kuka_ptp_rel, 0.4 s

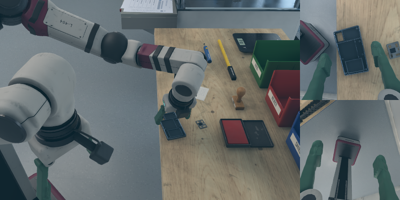R joints 88 -7 31 -164 111 -149, 522 74 226, 0 0 -100, 0 -100 0, 100. L joints 41 45 48 -160 112 129, 442 463 48, -32 19 -93, 50 87 0, 80. Torso joints 786. Camera 826 -42 667, -52 54 -66, 72 70 1

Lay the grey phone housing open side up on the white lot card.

R: PTP_REL {A1 0.09, A2 0.00, A3 -0.18, A4 0.02, A5 -0.10, A6 -0.01}
L: PTP_REL {A1 -0.23, A2 -0.31, A3 -0.83, A4 -0.31, A5 -0.91, A6 0.09}
L: GRIP(72.4)
